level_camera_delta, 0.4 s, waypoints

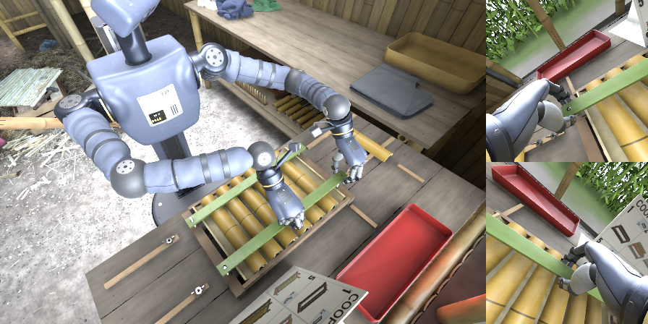R 86 681 325, 0 100 0, 61 0 -79, 25, tips 15 25 124, 24 65 125, 7 65 125, -10 41 57, -21 41 52. L 267 681 463, -9 99 -7, -61 0 80, 24, tips 15 -27 124, 23 -66 125, 6 -66 125, -10 -41 57, -22 -41 52. Base. Camera 1552, -5 79 62, 100 7 0

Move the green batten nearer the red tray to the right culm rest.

R500468501500500500485t503527492i498486496m499487495r500502498l500501499 L500468500500500500485t503474491i498513496m499513495r499499500l500499499 B500500500
